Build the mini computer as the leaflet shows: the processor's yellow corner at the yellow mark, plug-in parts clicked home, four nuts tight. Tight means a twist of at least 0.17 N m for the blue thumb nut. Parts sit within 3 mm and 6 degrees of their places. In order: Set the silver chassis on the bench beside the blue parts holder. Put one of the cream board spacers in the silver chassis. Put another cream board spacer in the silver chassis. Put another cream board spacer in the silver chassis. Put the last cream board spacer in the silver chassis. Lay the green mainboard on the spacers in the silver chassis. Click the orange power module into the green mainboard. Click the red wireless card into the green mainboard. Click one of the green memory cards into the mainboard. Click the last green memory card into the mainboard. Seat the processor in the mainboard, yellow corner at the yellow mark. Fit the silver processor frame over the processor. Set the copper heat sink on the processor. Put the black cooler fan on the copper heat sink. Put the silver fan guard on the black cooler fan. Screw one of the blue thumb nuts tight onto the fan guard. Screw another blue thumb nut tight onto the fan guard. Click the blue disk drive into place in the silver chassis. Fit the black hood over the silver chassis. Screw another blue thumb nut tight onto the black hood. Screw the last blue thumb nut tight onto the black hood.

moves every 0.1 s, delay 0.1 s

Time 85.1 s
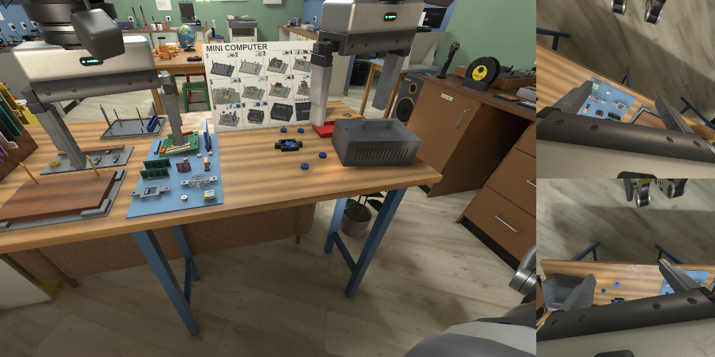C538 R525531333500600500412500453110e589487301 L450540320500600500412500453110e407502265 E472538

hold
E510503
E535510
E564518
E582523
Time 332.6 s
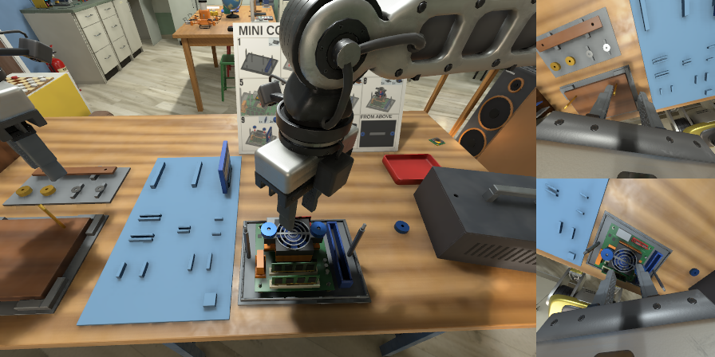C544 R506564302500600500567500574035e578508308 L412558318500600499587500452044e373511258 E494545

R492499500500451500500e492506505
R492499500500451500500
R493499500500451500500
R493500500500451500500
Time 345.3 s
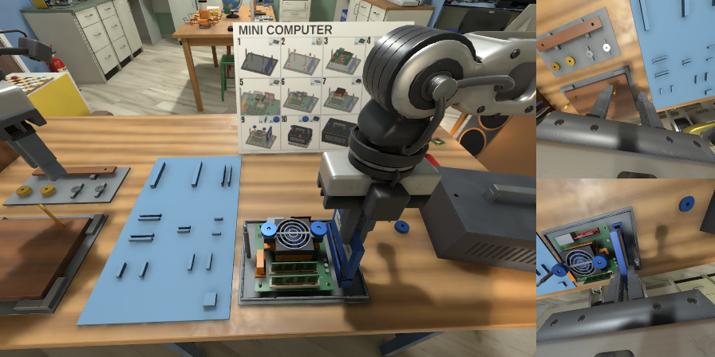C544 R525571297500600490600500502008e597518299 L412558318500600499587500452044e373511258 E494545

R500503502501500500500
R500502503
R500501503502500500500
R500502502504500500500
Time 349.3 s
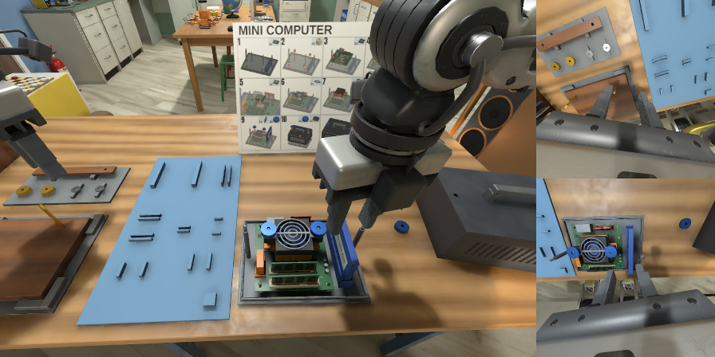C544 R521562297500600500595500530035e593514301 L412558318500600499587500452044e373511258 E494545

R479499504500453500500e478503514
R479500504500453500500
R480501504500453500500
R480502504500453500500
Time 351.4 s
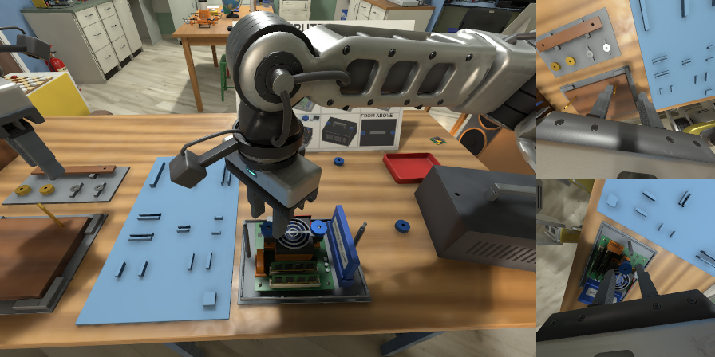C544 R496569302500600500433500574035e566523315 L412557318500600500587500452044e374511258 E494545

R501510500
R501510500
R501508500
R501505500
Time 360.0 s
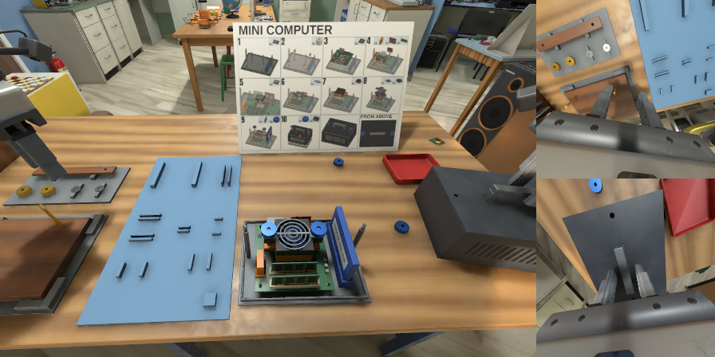C544 R597567315500600500517500599033e625528250 L412558318500600499587500452044e373511258 E494545

R500505500
R500502500
R500500500
R500500500500500500467
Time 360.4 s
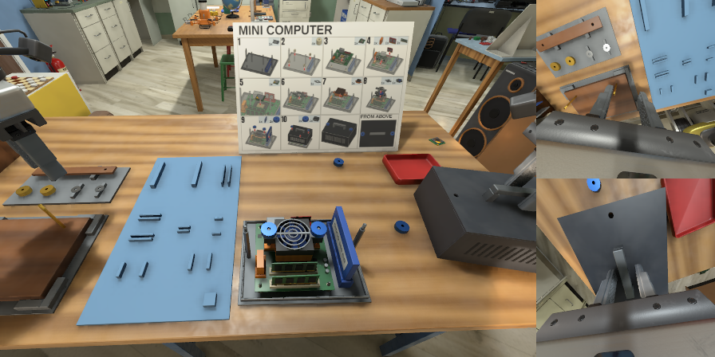C544 R597569315500600500517500599033e625528250 L412558318500600499587500452044e373511258 E494545

hold
hold
hold
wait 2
R499489500
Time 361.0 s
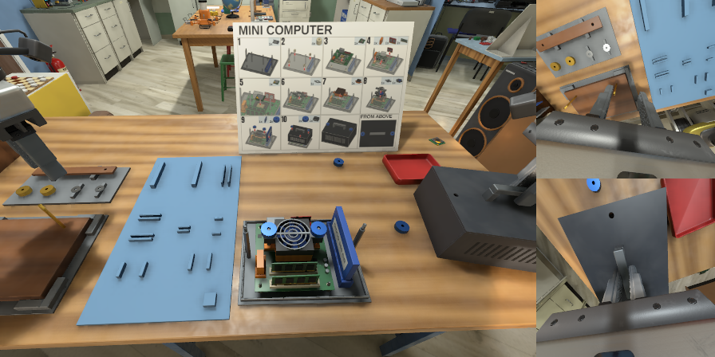C544 R597569315500600500517500599013e625528250 L412558318500600499587500452044e373511258 E494545

R497477501
R490464503
R483459503500499500500
R476463504500498500500
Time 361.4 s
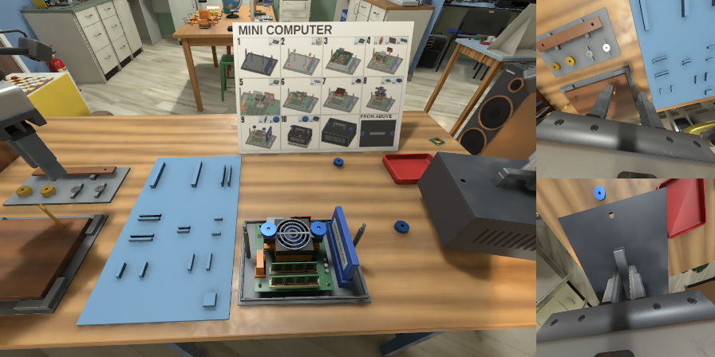C544 R594559315500600500517500599013e624528253 L412558318500600499587500452044e373511258 E494545

R473471504
R470476504500498500500e493487523 Le500500500
R463477503500497500500e491481524
R454477503501497500500e487478529
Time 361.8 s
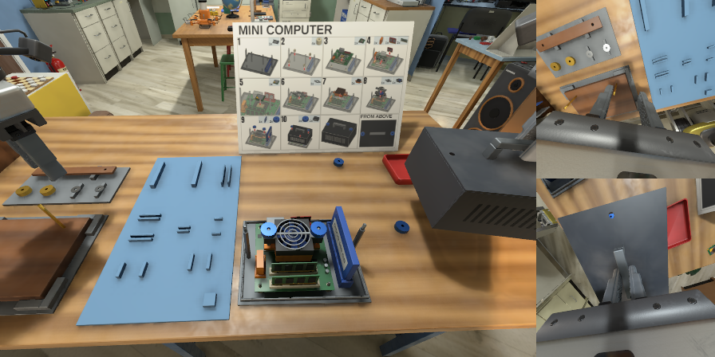C544 R582547317500600500514501599013e622525264 L412558318500600499587500452044e373511258 E494545

R448482501500497500500
R446486499500497500500
R445489496500496500500e478477530
R444490493500496501500e476475527
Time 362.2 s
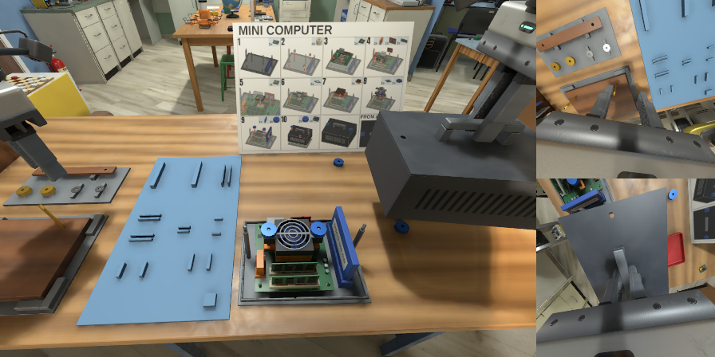C544 R560540317500600500510500600013e615517278 L412558318500600499587500452044e373511258 E494545

R445492489500496501500e474478526
R445495487500496500500e471480527
R446497484500497500500
R447498482500497501500
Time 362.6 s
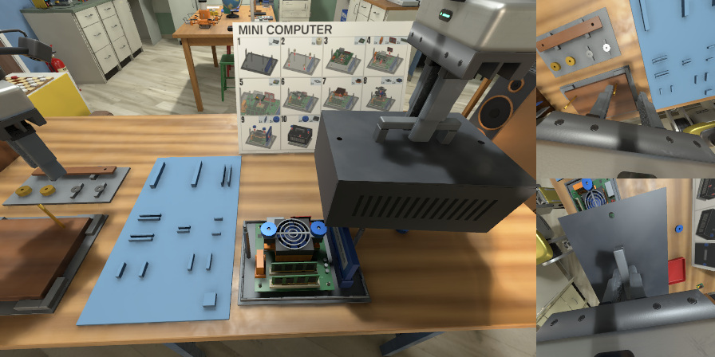C544 R537537312500600500504500600013e603507290 L412558318500600499587500452044e373511258 E494545

R450499480500496501500
R453500479500496501500
R460503482
R469506485500498500500e474491510
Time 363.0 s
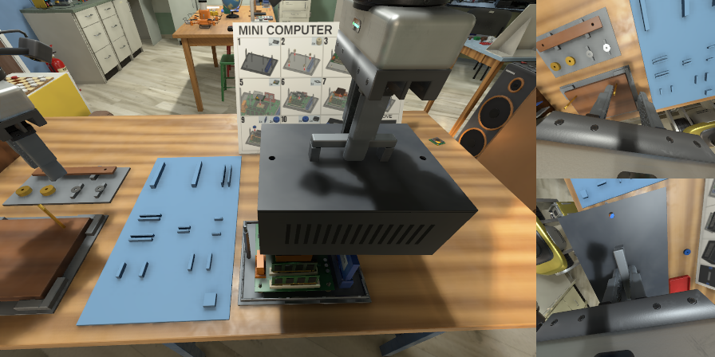C544 R516538304500600500500500600013e588500299 L412558318500600499587500452044e373511258 E494545

R482509491e485496506
R492510497500499501500e495501503
R498507500
hold
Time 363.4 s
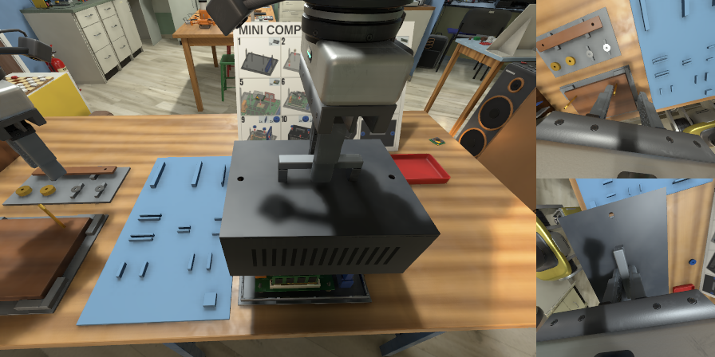C544 R509542300500600500498500600013e581498303 L412558318500600499587500452044e373511258 E494545

hold
hold
hold
R499506501
R499515501
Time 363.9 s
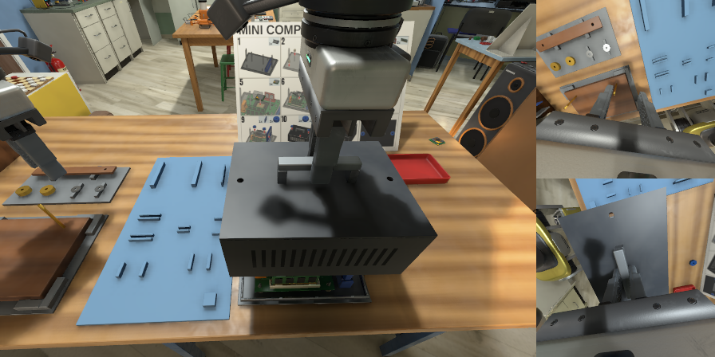C544 R509542301499600500498500600013e581498303 L412558318500600499587500452044e373511258 E494545

R500525500
R500530500
R500530499
R500527500
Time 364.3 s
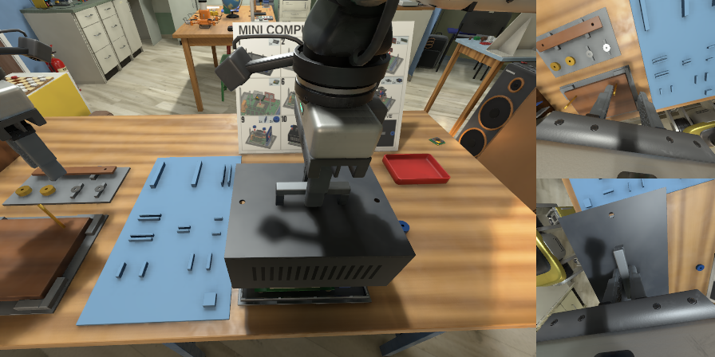C544 R509554301499600500498500600013e581503305 L412558318500600499587500452044e373511258 E494545

R500521500
R500515499
R500507499
hold
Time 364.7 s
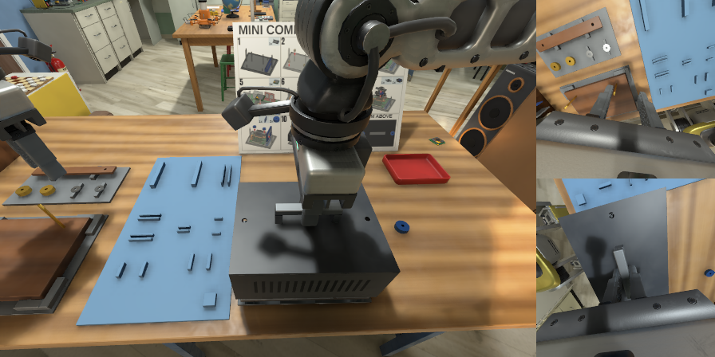C544 R509563301500600500498500600013e581508306 L412558318500600499587500452044e373511258 E494545

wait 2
R500500501
R499503501
R499504500
R499504499
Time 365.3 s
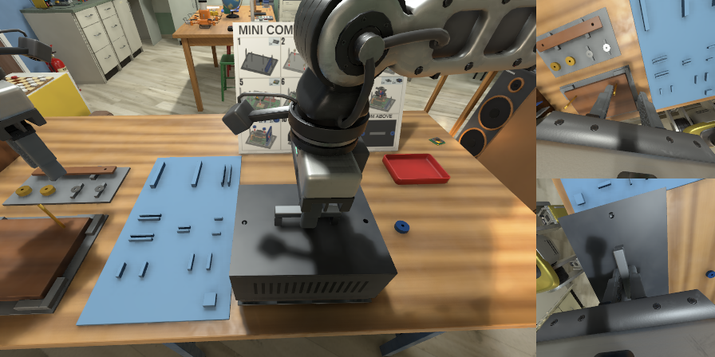C544 R509564301499600500498500600013e581509307 L412558318500600499587500452044e373511258 E494545

R500503499
R500502500
hold
hold
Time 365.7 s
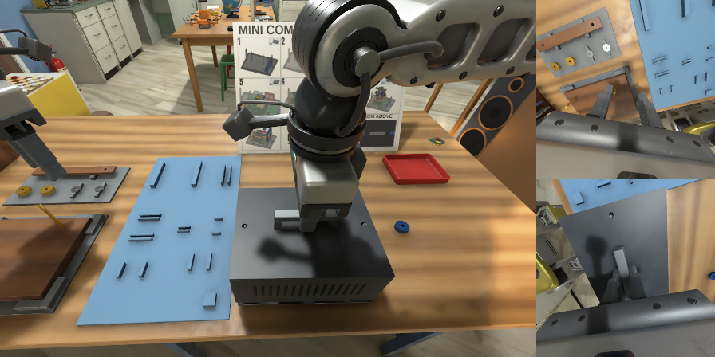C544 R509566301500600500498500600013e581509307 L412558318500600499587500452044e373511258 E494545

R500499500
hold
Re499496499
R500501500
R500503500
R500504500
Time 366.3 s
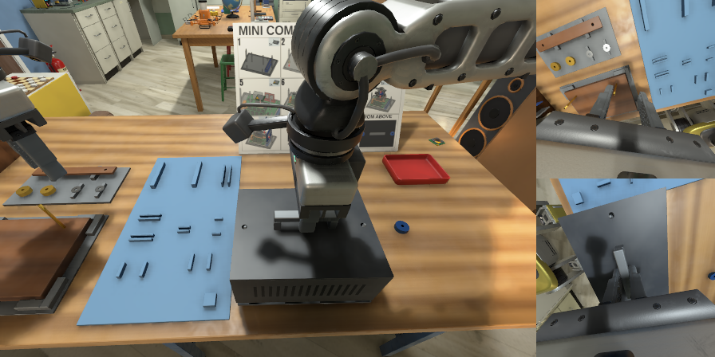C544 R509566301500600500498500600013e581509307 L412558318500600499587500452044e373511258 E494545

R500502500
R500502500
hold
hold
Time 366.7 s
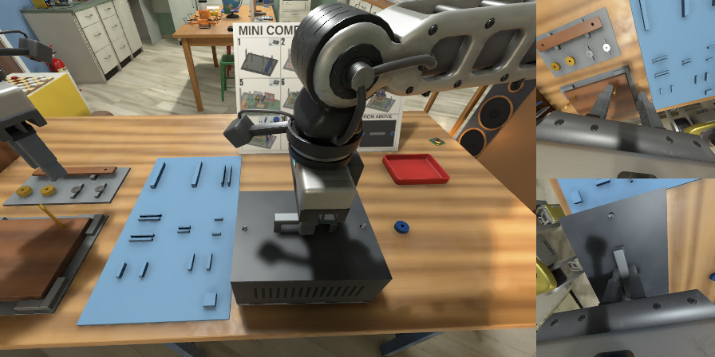C544 R509568301500600500498500600013e581510307 L412558318500600499587500452044e373511258 E494545

R500501500500500500514
R500501500500500500503
R500499500
R500490501
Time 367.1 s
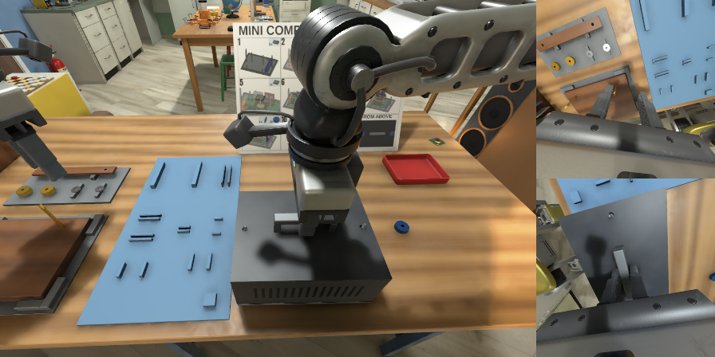C544 R509568301500600500498500600016e581510307 L412558318500600499587500452044e373511258 E494545

R500479501
R501468502500499500500
R503463506500496500521
R509472517500487500500
